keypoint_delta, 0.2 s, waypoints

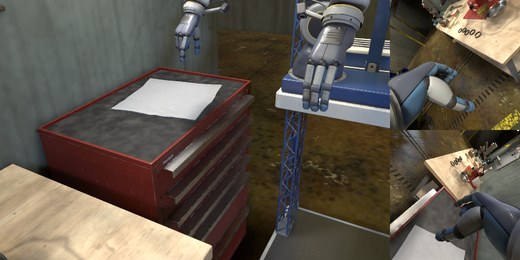R -28 298 1027, 0 100 0, -52 0 -85, 46, tips 13 -1 104, 13 79 105, 5 37 63, -9 34 56. L 204 246 570, 0 100 0, 54 0 84, 69, tips 13 2 104, 18 -79 105, 3 -80 105, -11 -81 102. Camera 518, -2 47 88, 100 4 0

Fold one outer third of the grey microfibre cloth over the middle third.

R460517519492501479509501519t500512500i500487500m500499501r500500500 L467522559495500464504500535t500486500i500513500m500518500r500518500
